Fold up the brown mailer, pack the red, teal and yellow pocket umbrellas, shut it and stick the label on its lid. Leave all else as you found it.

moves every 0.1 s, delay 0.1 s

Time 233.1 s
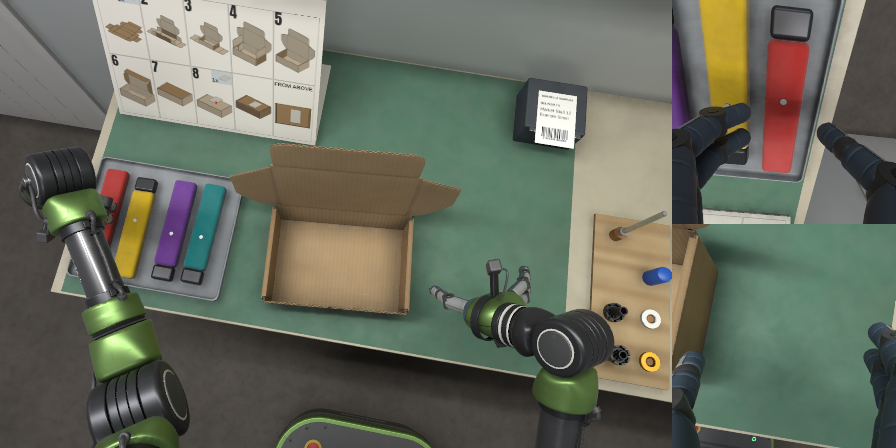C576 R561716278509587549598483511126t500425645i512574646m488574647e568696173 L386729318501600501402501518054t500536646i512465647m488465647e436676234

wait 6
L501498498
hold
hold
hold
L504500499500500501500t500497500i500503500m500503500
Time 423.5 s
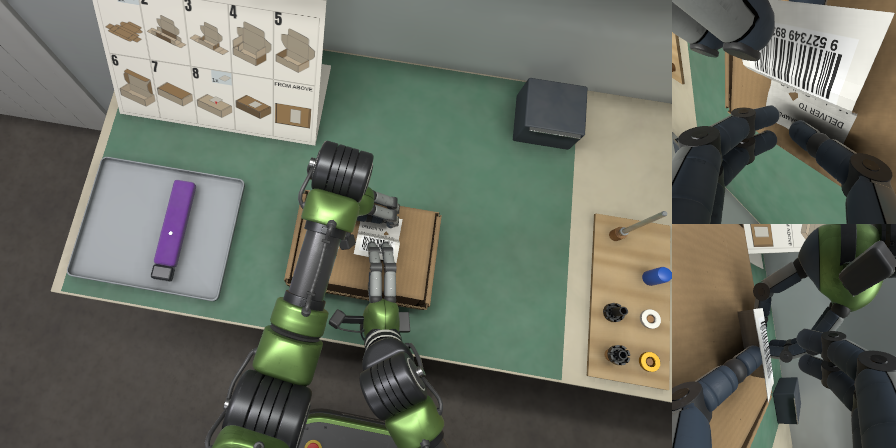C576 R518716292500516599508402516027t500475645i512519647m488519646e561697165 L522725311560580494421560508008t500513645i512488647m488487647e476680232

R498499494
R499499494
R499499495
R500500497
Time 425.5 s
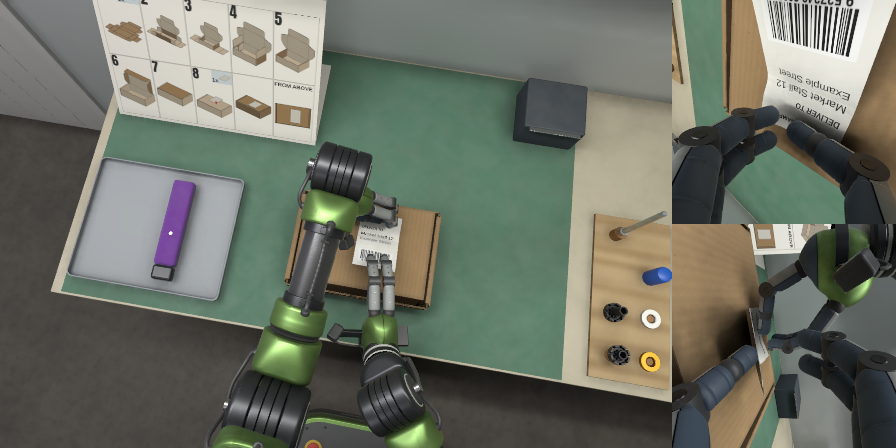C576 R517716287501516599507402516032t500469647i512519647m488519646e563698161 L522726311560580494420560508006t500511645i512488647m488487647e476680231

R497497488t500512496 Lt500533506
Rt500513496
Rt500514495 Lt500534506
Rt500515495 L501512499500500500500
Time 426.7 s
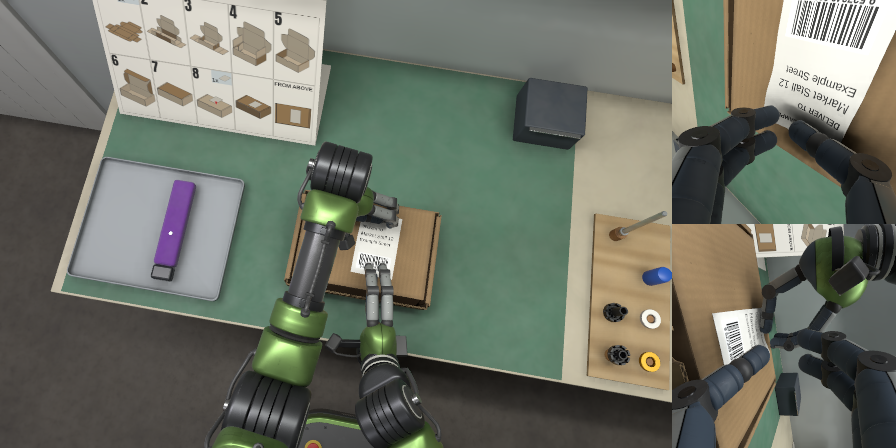C576 R516716283500516599508402516022t500480645i512519647m488519646e564698159 L522725311560580495421560509008t500513645i512488647m488487647e476680232

hold
hold
R502500495 L499510498
R505499488 L498505498
R513499479 L497501498
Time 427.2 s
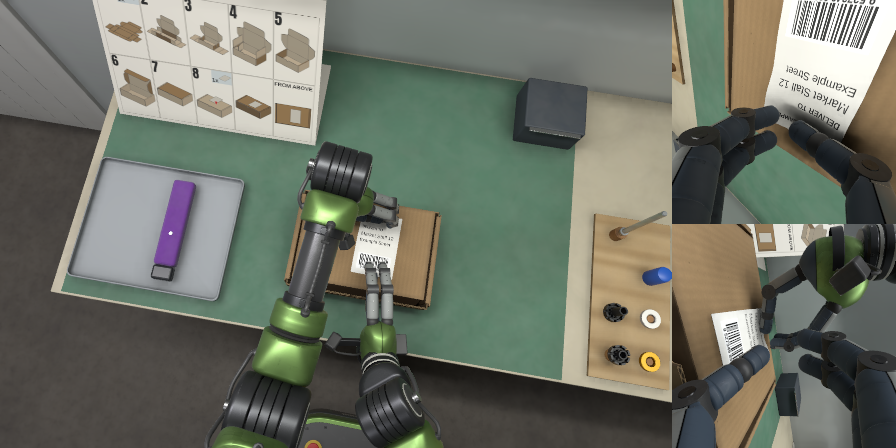C576 R516716283500516599508402516022t500480645i512519647m488519646e564698159 L522725311560580494421560509008t500513645i512488647m488487647e476680232

R521498472 L496497498
R530499468 L494495498
R536501468 L494495498t500526503
R534504473 L495497498t500520502
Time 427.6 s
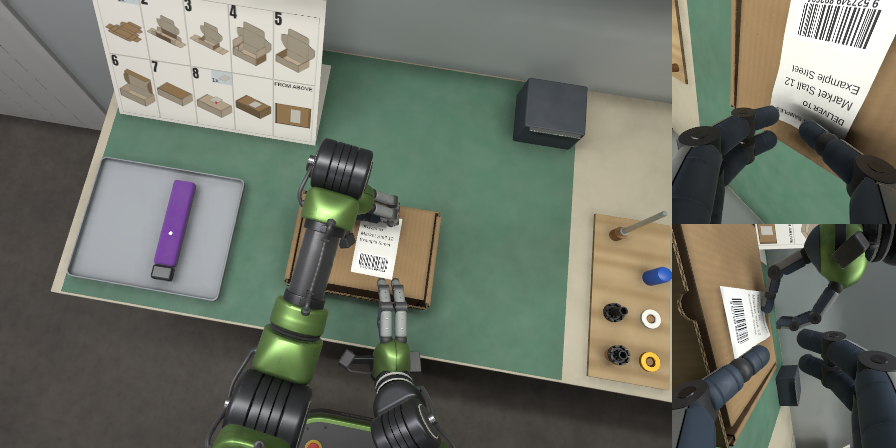C576 R522715275500517599508402517022t500480645i512519647m488519646e569698151 L522723311560580494421560509019t500523648i512488647m488487647e476680232

R529505479 L496499499t500514501
R518503488 Lt500509501
R508502494 Lt500504501
L498502499t500501500
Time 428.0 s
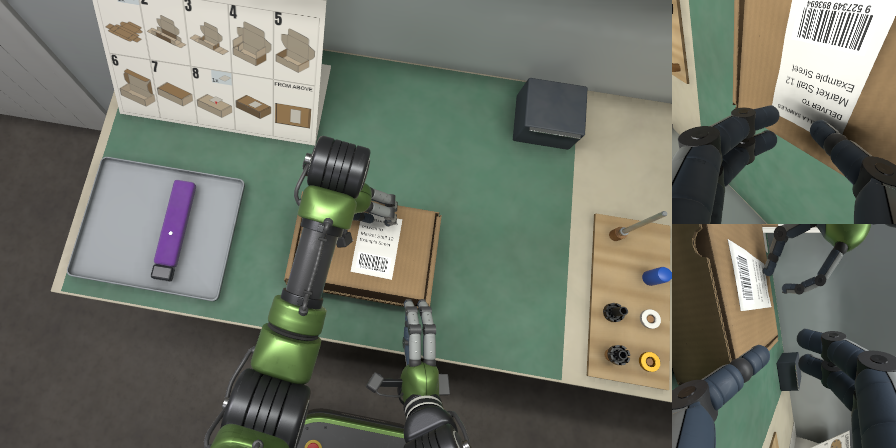C576 R533717267500517599508402517022t500480645i512519647m488519646e575697140 L521721311560580494420560508026t500531649i512488647m488487647e475680232

Lt500497500
Lt500495499
Lt500493499
Lt500490498
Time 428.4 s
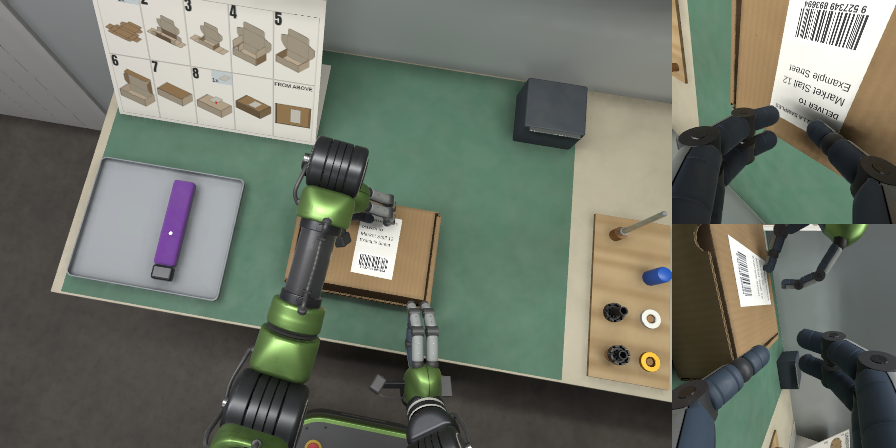C576 R533717267500517599508402517022t500480645i512519647m488519646e575696139 L520722311560580494420560508022t500527649i512488647m488487647e475680232

Lt500490497
R500499497 Lt500492498
R500499496 Lt500495498
hold
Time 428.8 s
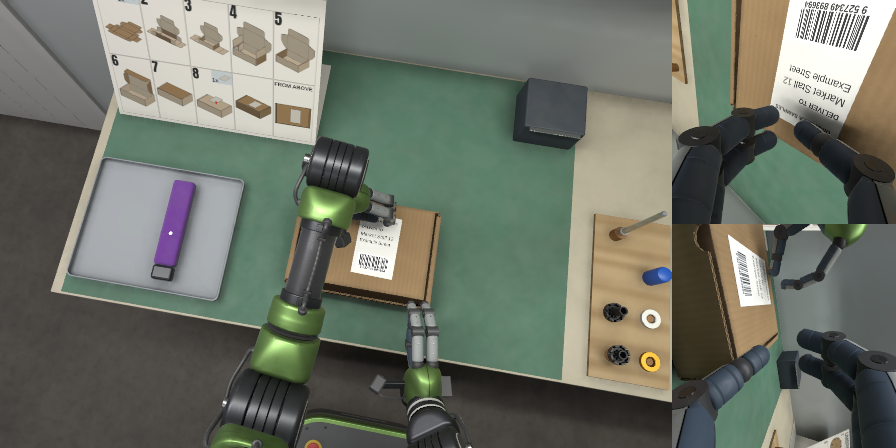C576 R533717267500517599508402517022t500480645i512519647m488519646e575696139 L520722311560580494420560508011t500516646i512488647m488487647e475680232

hold
hold
L500504499500500498500
L500508500500500497500
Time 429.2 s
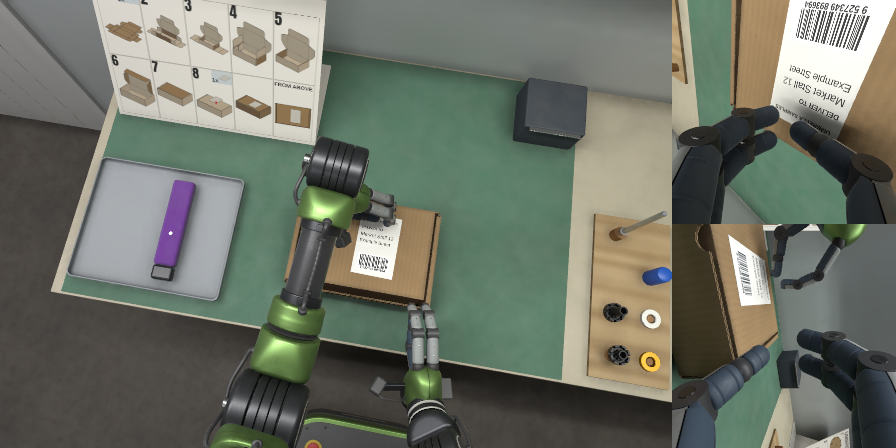C576 R533717266500517599508402517022t500480645i512519647m488519646e576696139 L520722311560580494420560508009t500513645i512488647m488487647e475680232

L499511500500500496500
L499509500500500496500
L499507499
L499504497
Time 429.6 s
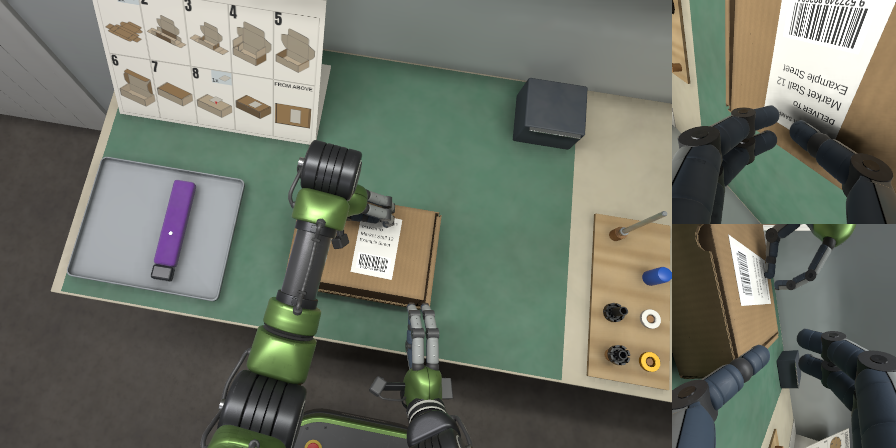C576 R533717266500517599508402517022t500480645i512519647m488519646e576696139 L520725311563577493423564508008t500513645i512488647m488487647e474680231

L498503491
L497503484t500503502
L496503475t500504502
L495502468t500505502
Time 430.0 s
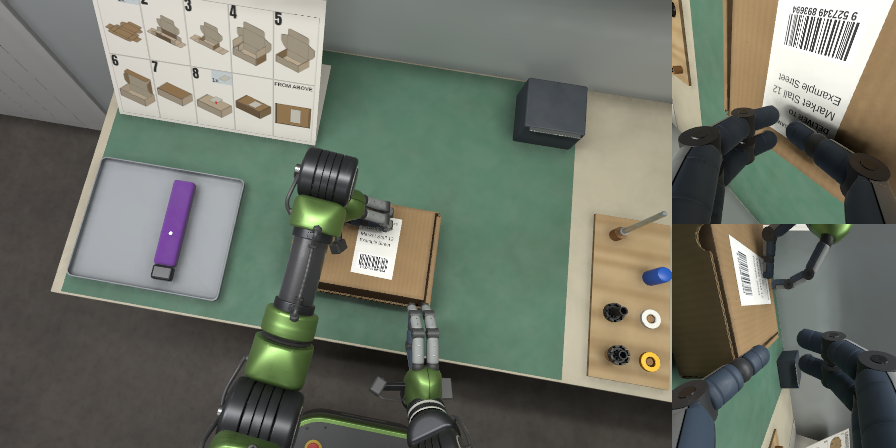C576 R533717266500517599508402517022t500480645i512519647m488519646e576696139 L519726309564577494424564508005t500510644i512488647m488487647e473682229

L493503463t500506502
L492504461t500507503
L492505462t500507503
L493504465t500508503
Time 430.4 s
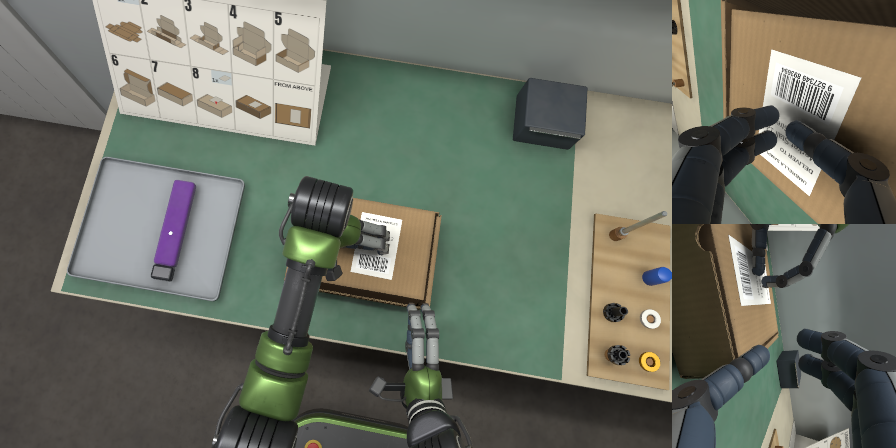C576 R533717266500517599508402516022t500480645i512519647m488519646e576696139 L517726298564577494424564508005t500510644i512488647m488487647e471688220

L494503472t500509503
L496502479t500510503
L498502487t500511503
Lt500511503
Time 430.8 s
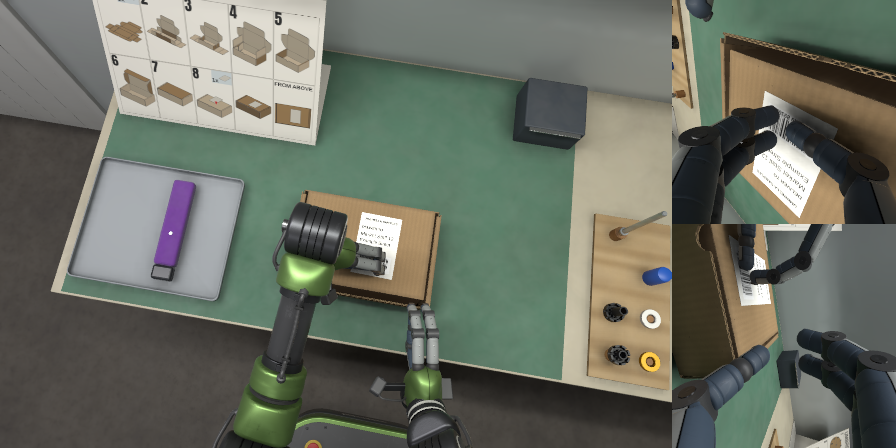C576 R533717266500517599508402517022t500480645i512519647m488519646e576696139 L515726289564577494424564508006t500510645i512488647m488487647e469692211

Lt500511503
Lt500511503
Lt500512503
hold
R502498497 L502503496
R507496494 L506502495t500512504
R514493490 L511502495t500512504
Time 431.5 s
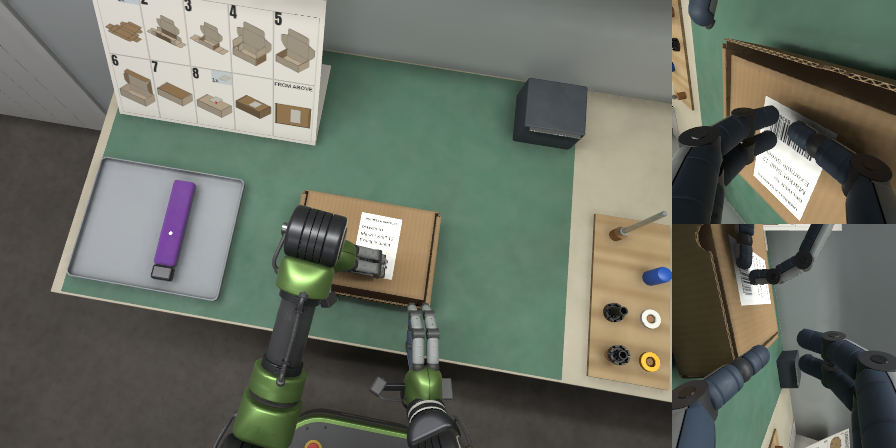C576 R533717266500517599508402516022t500480645i512519647m488519646e576696139 L515726289564577494424564508008t500512645i512488647m488487647e468692210

R521490486 L516503496t500512504
R528486484 L516504502
R533484482499501500500 L513505512
R536482482497503501500 L510505524
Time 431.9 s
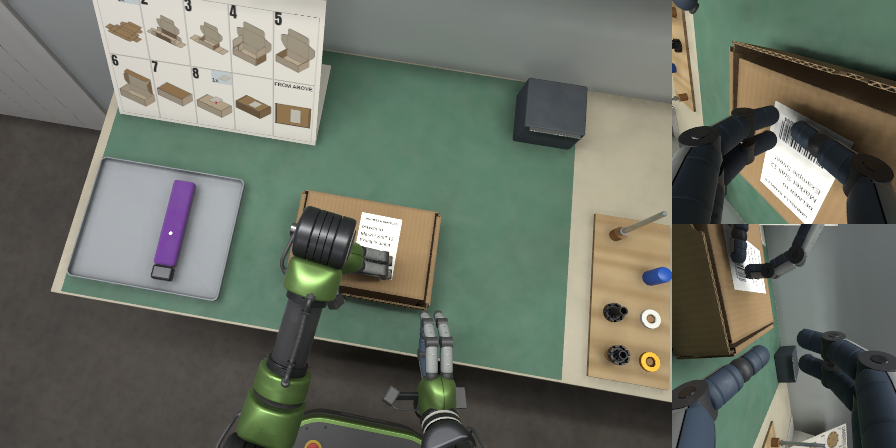C576 R539714262500517599508402517022t500480645i512519647m488519646e577695133 L518726288564577494423564508009t500514645i512488647m488487647e470692211

R537482482495504501500 L509504533
R537483483493506502500 L508503539
R537484483492506502500 L507502541
R536484482491507502500 L507502539
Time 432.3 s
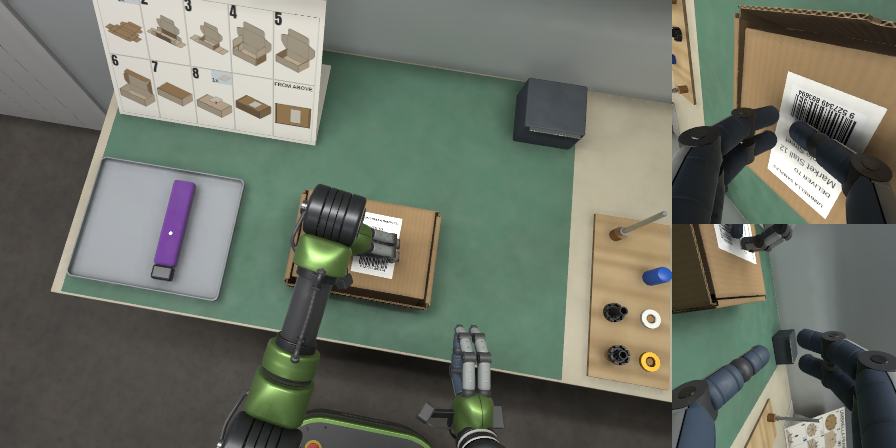C576 R551708256504522598510403521022t500480645i512519647m488519646e576692124 L522726297564577493424564508008t500513645i512488647m488487647e473687219

R535482481491507502500 L508502535
R532482481491507502500 L512502525
R530483484492506502500 L519503514
R526486486493506502500 L520503504
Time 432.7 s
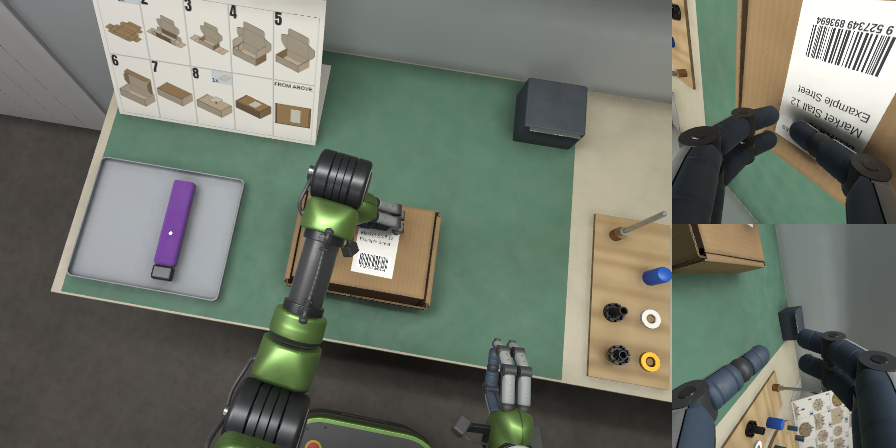C576 R563703249510532594514406530022t500480645i512519647m488519646e571691120 L525725309564577493424564508009t500513645i512487647m488487647e476681230

R522489489495505502500
R515493492496503501500 L507504492
R509496495 L500505482
L497505471
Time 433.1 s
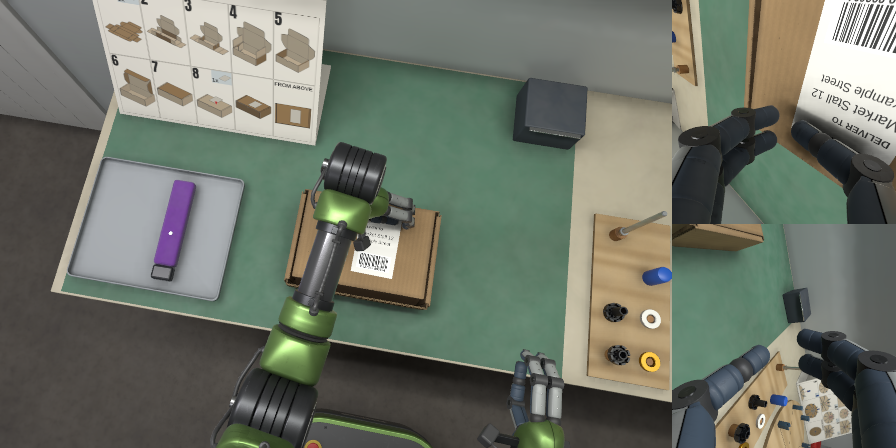C576 R571699245514539591518409536022t500480645i512519647m488519646e567691120 L529725310564577494423564508010t500515646i512487647m488487647e478679232

L494505462t500509503
L493505457
L492505454
L492506455
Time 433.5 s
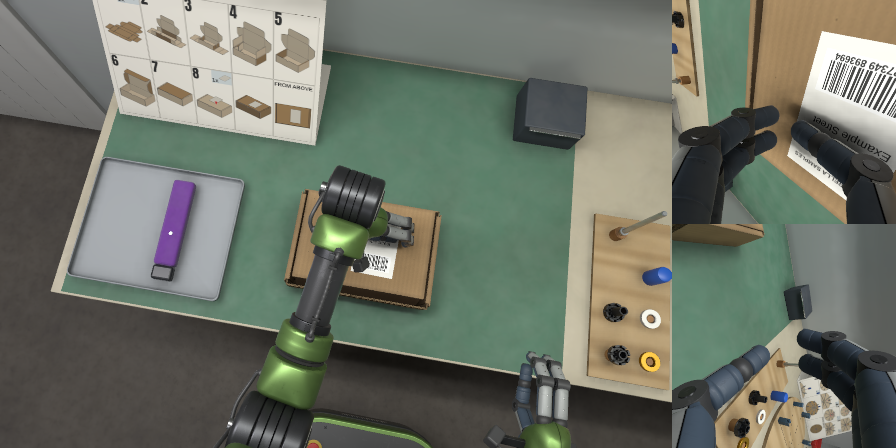C576 R572698244515540591518409537022t500480645i512519647m488519646e566691120 L528725300564577495424564508010t500515646i512487647m488487647e475685223

L493505460
L495505470t500509503
L496504481
L493504491
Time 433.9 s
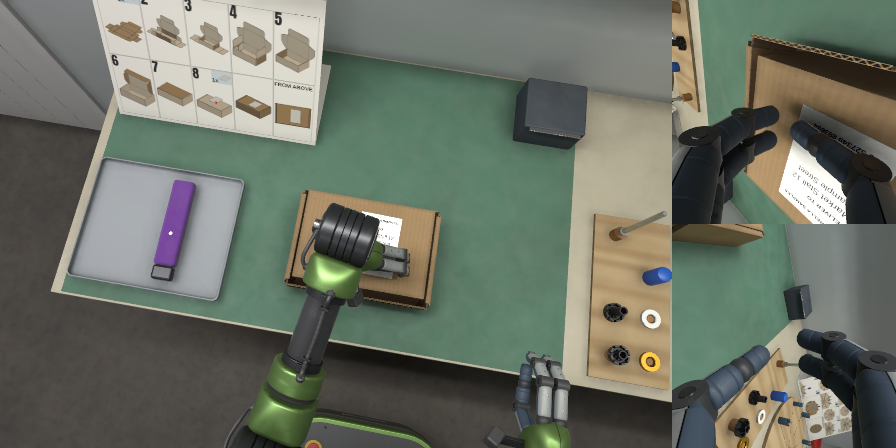C576 R572698244515540591518409537022t500480645i512519647m488519646e566691120 L525725288564577495424564508009t500514646i512487647m488487647e472691212

L484504497
L475504501
L468504503t500511503
L467504503
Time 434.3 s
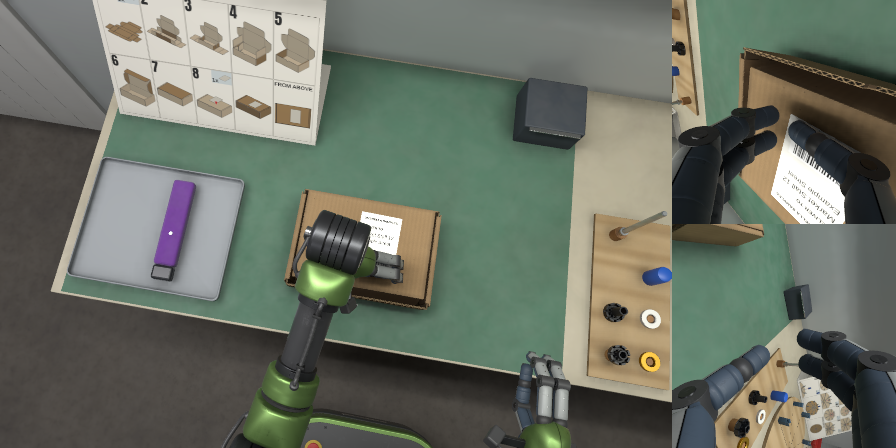C576 R572698244515540591518409537022t500480645i512519647m488519646e566691120 L522726286564577494424564508008t500512646i512487647m488487647e470692210

L468504504
L475504503t500512503
L485503502
L494502506t500513503
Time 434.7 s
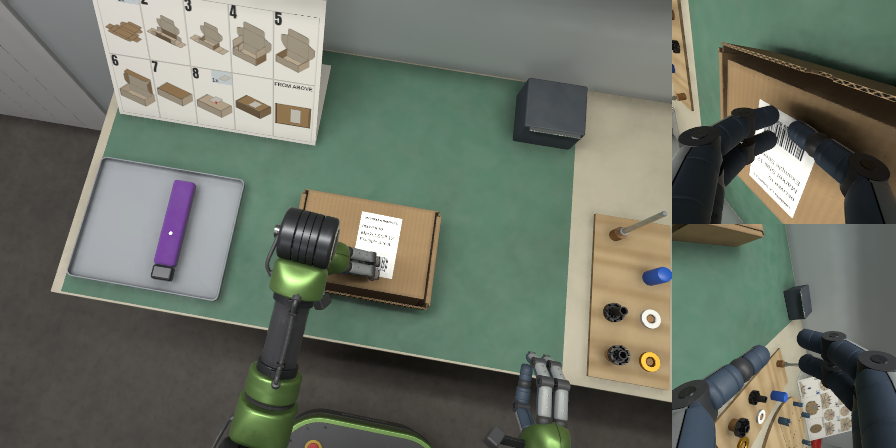C576 R572698244515540591518409537022t500480645i512519647m488519646e566691120 L512726288564577494424564508007t500512645i512487647m488487647e467692209

L499501515t500514503
L503501527
L505500537
L507501542t500512503
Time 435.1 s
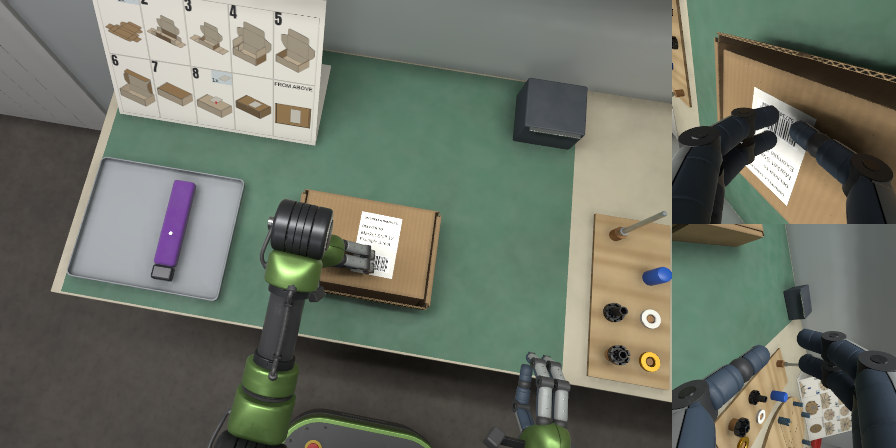C576 R572698244515540591518409537022t500480645i512519647m488519646e566691120 L511726292564577493424564508009t500514645i512487647m488487647e468691213

L508501543
L508501540
L508501535t500511503
L506502527t500510503
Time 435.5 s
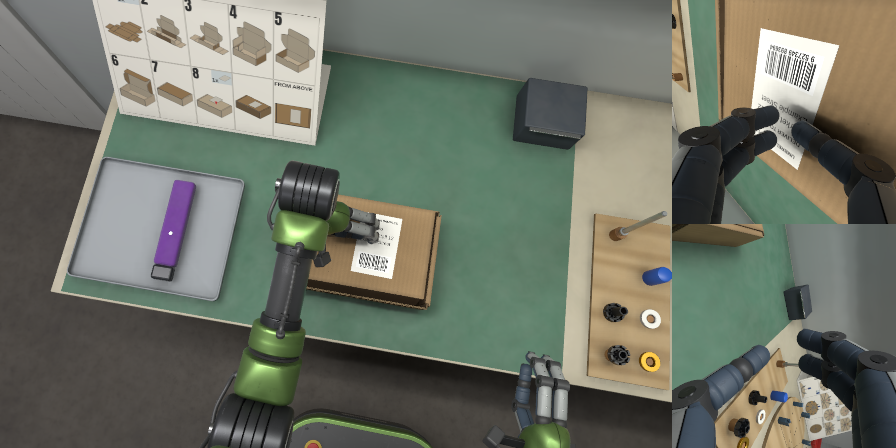C576 R572698244515540591518409537022t500480645i512519647m488519646e566691120 L513725306564577493424564508010t500515645i512487647m488487647e470684226

L505503516
L508503506t500509503
L515504500
L521504497
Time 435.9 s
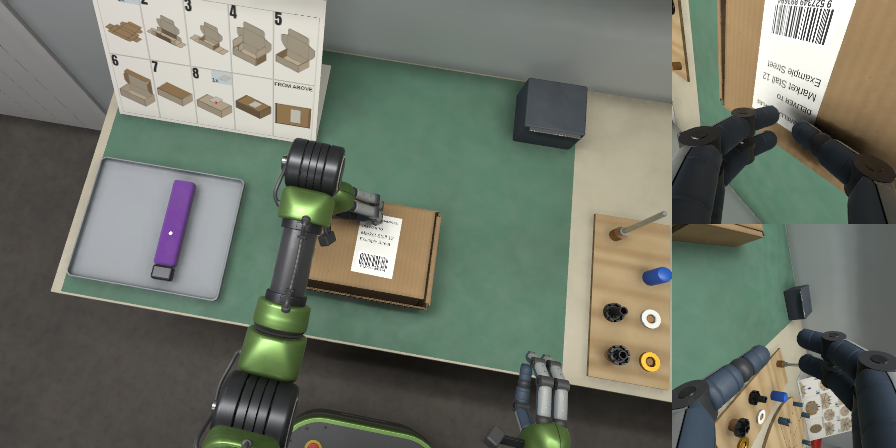C576 R572698244515540591518409537022t500480645i512519647m488519646e566691120 L515725313564577493424564508011t500515645i512487647m488487647e472680232

L525505495t500508503
L522503495
L514500496t500507503
L507498497
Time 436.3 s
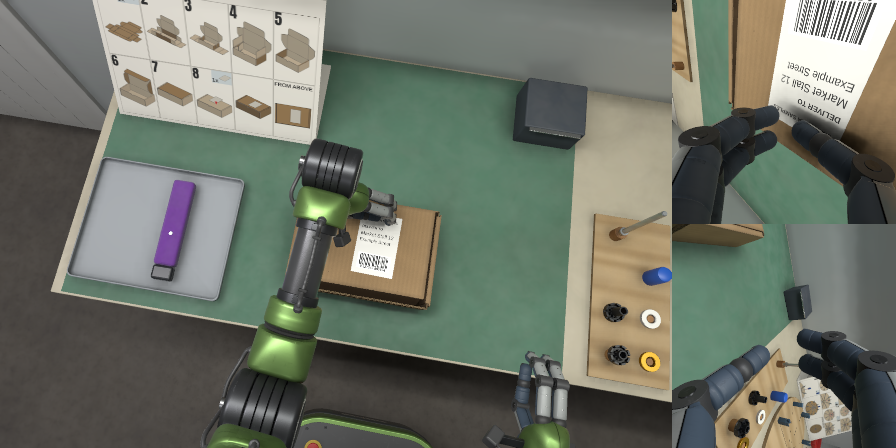C576 R572698244515540591518409537022t500480645i512519647m488519646e566691120 L522725312563577494423564508010t500515646i512487647m488487647e475679232

hold
Lt500505502
Lt500503501
L501501498t500502501
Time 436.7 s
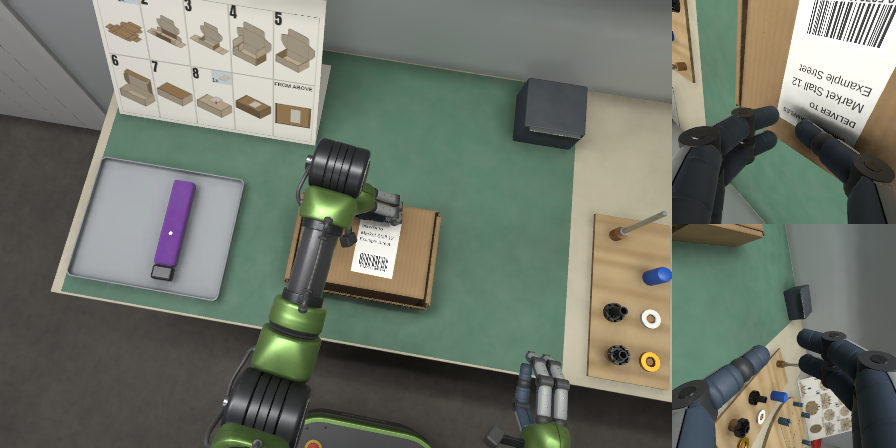C576 R572698244515540591518409537022t500480645i512519647m488519646e566691120 L524724312564577494423564508013t500518647i512487647m488487647e476679232

Lt500501501
L501500498t500501500
L500496498500499499500t500500499
L499490498500498498500t500499499
L495483498501495496500t500498499
L491477498502493494500t500497499
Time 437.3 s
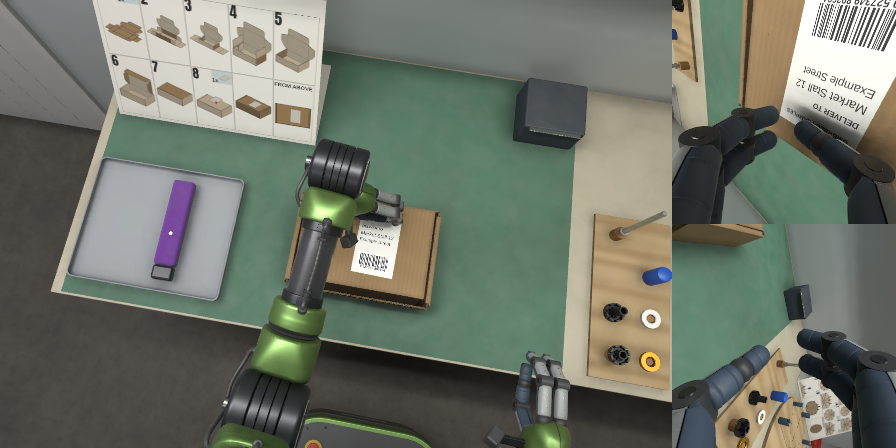C576 R572698245515540591518409537022t500480645i512519647m488519646e566691120 L524722312565576495424565507012t500517647i512487647m488487647e475680232

L488473497502491492500t500497499
L487470496503491491500
L483473493503490491500
L479476490503489490500
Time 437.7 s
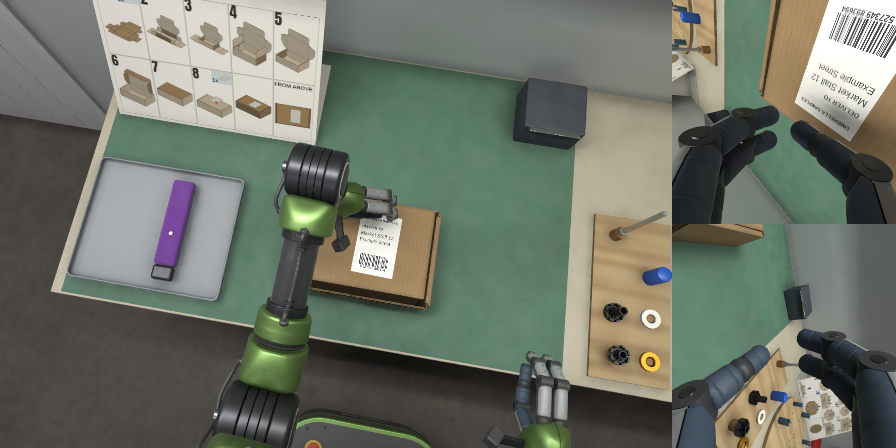C576 R572698244515540591518409537022t500480645i512519647m488519646e566691120 L520713311571570504430571501009t500514646i512487647m488487647e472682228

L475480487503488490500
L474482487503489490500
L481487490502492493500
hold
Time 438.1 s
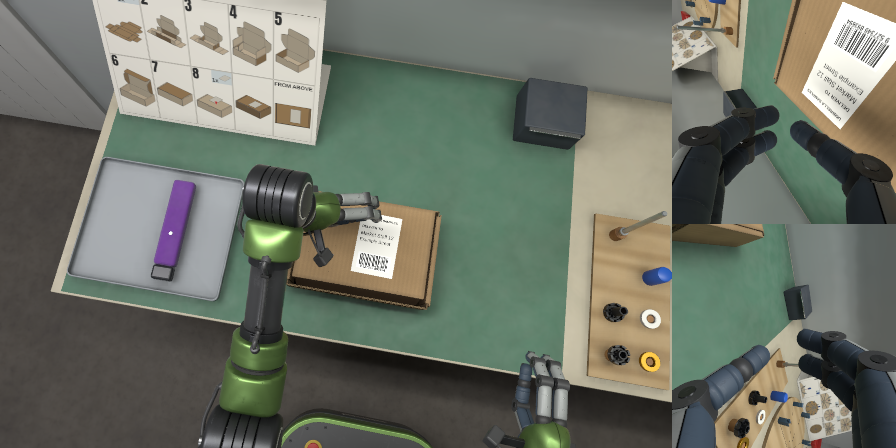C576 R572698244515540591518409537022t500480645i512519647m488519646e566691120 L512706308577562516438579495009t500514646i512487647m488487647e467688221

hold
R500500500
hold
hold
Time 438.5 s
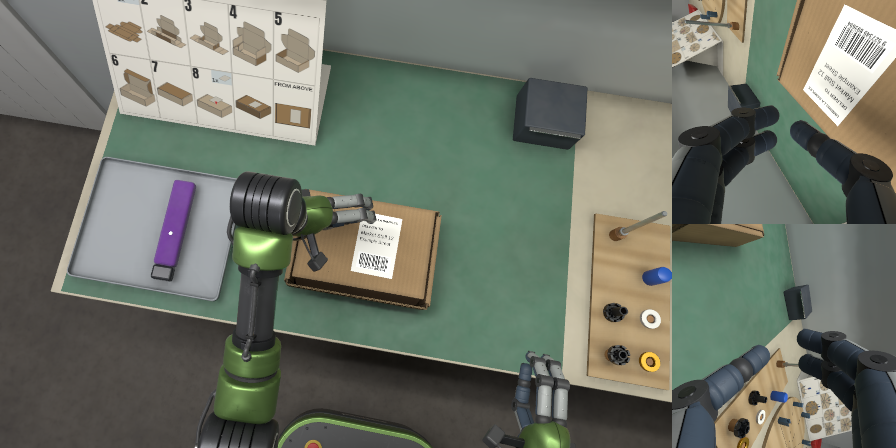C576 R572698245515540591518409537022t500480645i512519647m488519646e566691120 L511705307578560518440580494009t500514646i512487647m488487647e465689219

hold
hold
L499500499
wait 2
R504499499500501500500t500492500i500509500m500509500 L484497488502495495500t500508500i500492500m500492500
R508499500500502500500t500483500i500517500m500517500 L468494477503490491500t500516500i500483500m500483500
R513497500500503500500t500477500i500524500m500524500 L454491469504485487500t500523500i500478500m500478500
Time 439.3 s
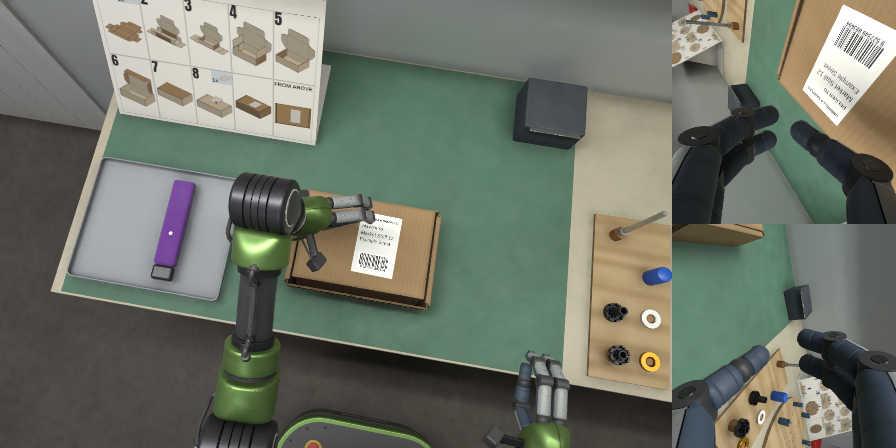C576 R572698245515540591518409537026t500478646i512521647m488521646e566691120 L510705307578559519441580494012t500515646i512486647m488486647e464689218

R517496501500504500500t500474500i500526500m500526500 L450490468504484486500t500526500i500474500m500474500
R522496502500505500500t500473500i500527500m500527500 L450491469505484486500t500527500i500473500m500473500
R526496503500505500500t500477500i500523500m500523500 L451492470505485486500t500527499i500472499m500472499
R528497503500505500500t500478499i500519500m500519500 L451492470504484486500t500526499i500475499m500475499
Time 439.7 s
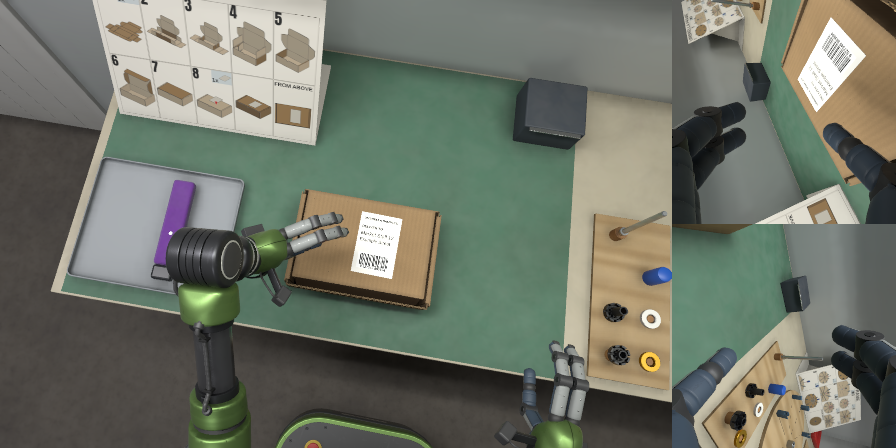C576 R578697245519540590520409536087t500447646i512551647m488551647e563692122 L493702297582546536456589488072t500546646i512457647m488457648e458695200

R528497502500505500500 L452492470504484486500t500521499i500482500m500482500
R527497501500505500500i500509499m500509499 L456493472504486488500m500490500
R524497501500505500500 L460495475504487489500t500505500i500493500m500493500
R521497501501505500500t500499500 L468496479503490491500
